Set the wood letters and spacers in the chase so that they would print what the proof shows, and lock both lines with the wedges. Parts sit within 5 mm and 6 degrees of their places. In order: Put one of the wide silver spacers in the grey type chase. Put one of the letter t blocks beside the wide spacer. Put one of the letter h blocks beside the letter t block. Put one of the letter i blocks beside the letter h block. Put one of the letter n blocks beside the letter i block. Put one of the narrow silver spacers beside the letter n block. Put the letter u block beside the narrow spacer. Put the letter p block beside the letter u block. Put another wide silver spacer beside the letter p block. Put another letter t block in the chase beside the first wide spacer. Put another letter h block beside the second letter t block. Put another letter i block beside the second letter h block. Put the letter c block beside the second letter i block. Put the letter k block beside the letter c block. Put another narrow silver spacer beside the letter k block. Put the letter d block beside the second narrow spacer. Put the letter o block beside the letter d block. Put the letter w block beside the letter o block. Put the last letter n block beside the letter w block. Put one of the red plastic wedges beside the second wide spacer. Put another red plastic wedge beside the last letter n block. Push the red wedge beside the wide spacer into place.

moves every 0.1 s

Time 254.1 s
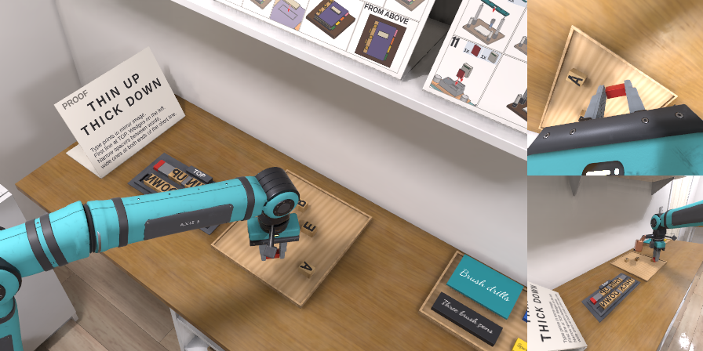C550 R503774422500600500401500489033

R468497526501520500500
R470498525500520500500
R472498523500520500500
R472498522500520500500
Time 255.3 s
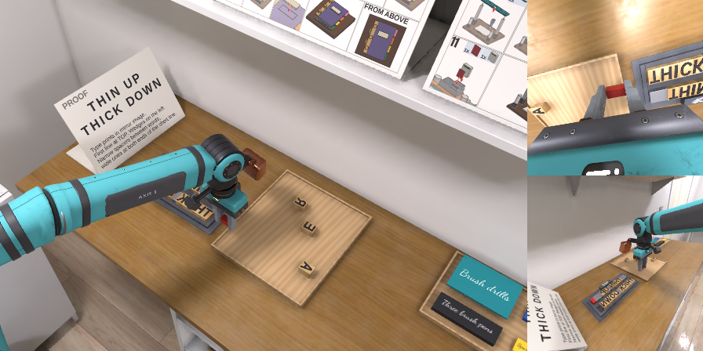C550 R474774446500600499423500564033

R479498517501520500500
R479498517501520500500
R479499516500520500500
R479500516500520500500
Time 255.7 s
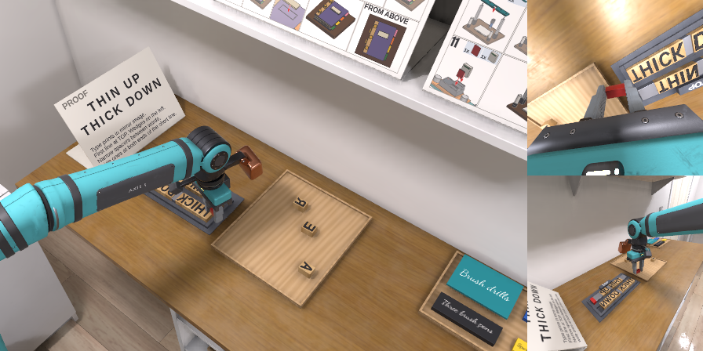C550 R466774452500600500443500582033

R478499517500520500500
R477499518500520500500
R477498518500520500500
R477498518501520500500
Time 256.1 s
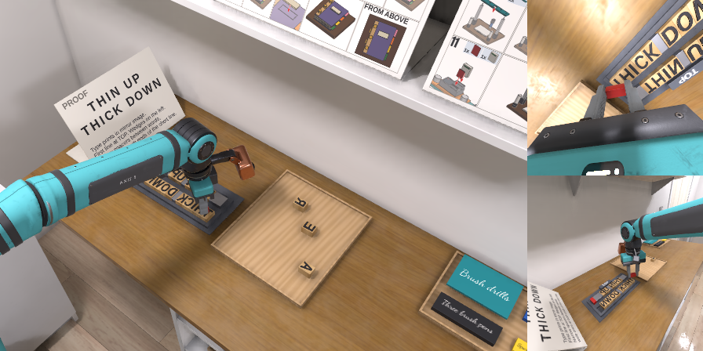C550 R458774459500600500468501595033

R476497518501520500500
R475498519500520500500
R474498520500520500500
R473498521500520500500
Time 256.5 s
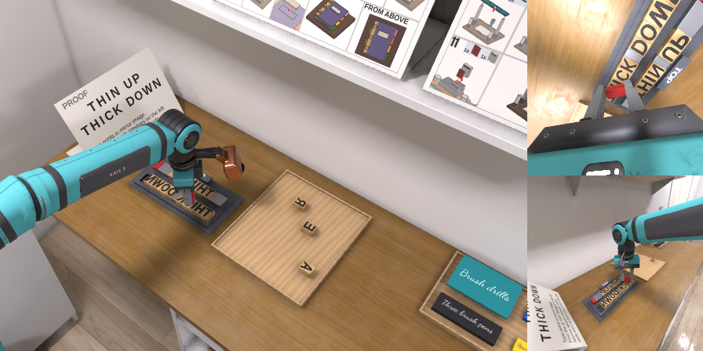C550 R449773466500600500494500600033

R472498522500519500500
R471498523500519501500
R469500525501520501500
R467500527501520500500
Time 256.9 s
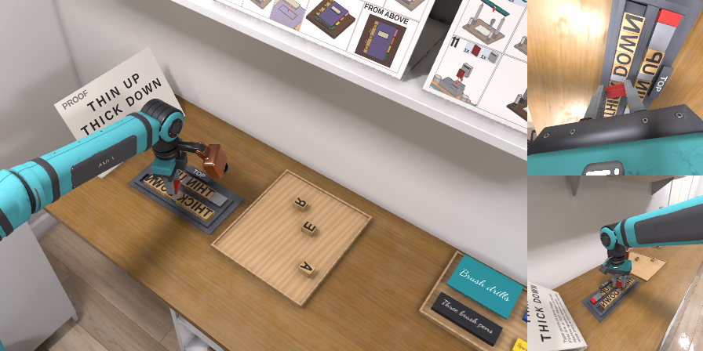C550 R437773475500600500521500598033

R464502529500520500500
R461503531500520500500
R460505532500520501500
R461507530501518501500
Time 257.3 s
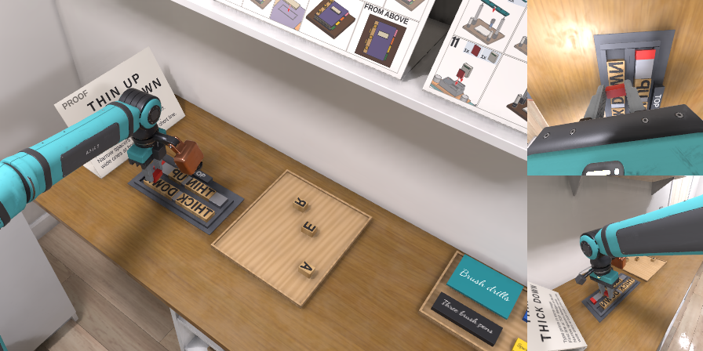C550 R423775487500600500546500589033

R467511525500515501500
R475515519500511501500
R486515511
R494513504501502500500
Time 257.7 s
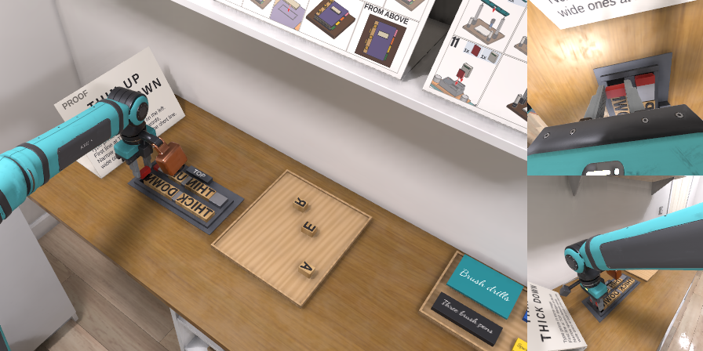C550 R414781494500600500557501582033

R499509500
R500505499
R500502499
hold
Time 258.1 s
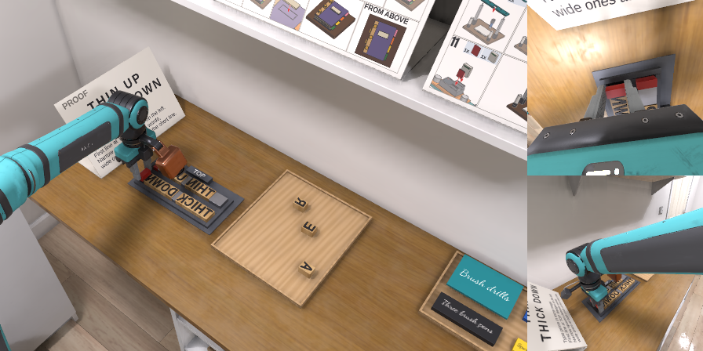C550 R414783494500600500557500582033

hold
R500499499
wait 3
R501499499
hold
hold
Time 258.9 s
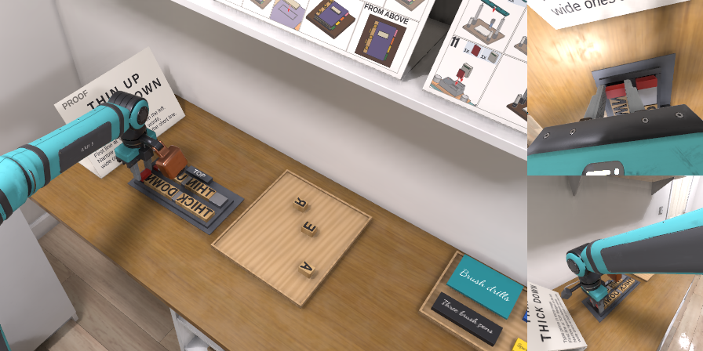C550 R414783494500600500557500582033

hold
R499500499
R499501499
R500501499
R500501499
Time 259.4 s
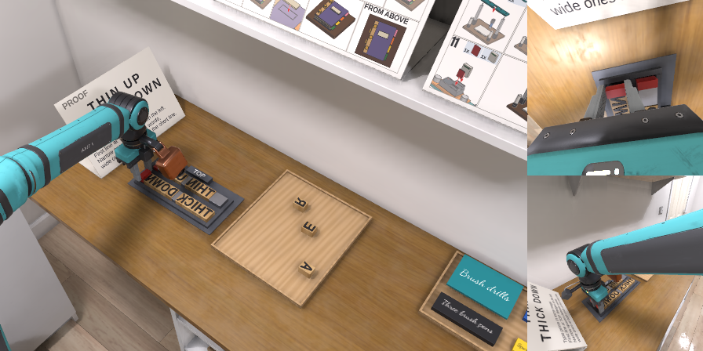C550 R414784494500600500557500582033

R500502499
R500502499
R500502499
R500502499
